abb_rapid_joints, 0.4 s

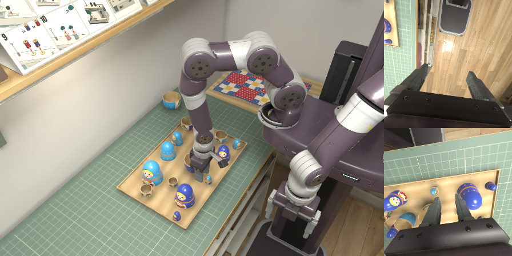R joints 50 38 41 112 1 -12 36, 212 -374 110, -1 0 -100, 100 4 -1, 36. L joints -37 26 11 112 0 31 37, 349 -29 299, 0 0 -100, 0 100 0, 94. Torso joints 885. Base. Camera 862 0 1071, -60 -39 -69, -55 84 0
T_ROB_R: MoveAbsJ [50.4,38.4,41.5,112.2,1.4,-12.0,35.9], vmax, fine, tool0;
T_ROB_R: g_MoveTo 35.9;
T_ROB_L: MoveAbsJ [-36.9,25.6,11.4,112.1,-0.1,30.9,36.9], vmax, fine, tool0;
T_ROB_L: g_MoveTo 94.0;
Set_torso [884.7];
Set_base [0.0,0.0,0.0];

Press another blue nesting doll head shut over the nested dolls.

T_ROB_R: MoveAbsJ [39.6,42.2,35.2,103.3,3.2,-0.4,62.5], vmax, fine, tool0;
T_ROB_L: MoveAbsJ [-36.9,25.6,11.4,112.1,0.0,30.9,36.9], vmax, fine, tool0;
Set_base [0.0,-0.1,0.0];
